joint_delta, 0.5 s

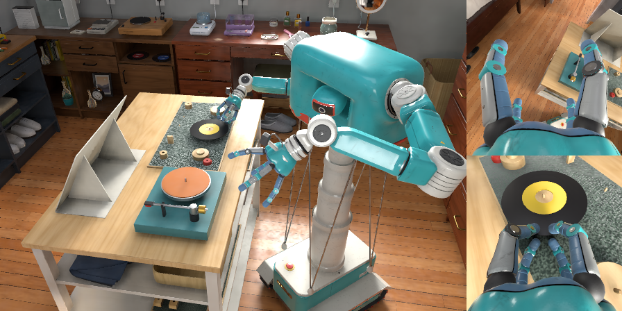R joints -32 19 43 103 91 -68 61, 228 -537 32, 80 29 -53, -11 -79 -60, 24, tips 0 -19 123, 18 0 123, 0 19 123, -19 0 123. L joints 64 69 -42 106 -109 58 -4, 593 259 374, 71 -35 -60, 24 -68 69, 126, tips 0 73 123, 73 0 123, 0 -73 123, -73 0 123. Torso joints 473. Base. Camera 1029 941 1026, -41 -71 -58, -86 52 -3

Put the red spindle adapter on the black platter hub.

R463514534541534479528500t500500500i500500500m500500500r500500500 B500500500
